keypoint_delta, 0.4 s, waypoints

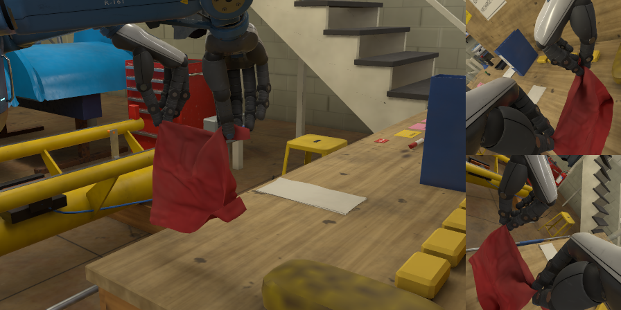R -10 194 872, 8 100 3, 6 -4 100, 0, tips 20 55 178, 31 72 179, 6 71 179, -18 70 173, -39 73 155. L -143 199 983, 2 100 1, -96 2 -28, 0, tips 19 -54 178, 30 -71 178, 6 -71 179, -18 -70 173, -39 -73 155. Camera 1345, 0 28 96, 100 1 0

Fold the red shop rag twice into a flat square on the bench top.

R499500500502501501502501501t503518495i499492497m500494497r500500500l500500500 L500500500496500498504500502t505468488i498516494m501508496r500500500l500499500
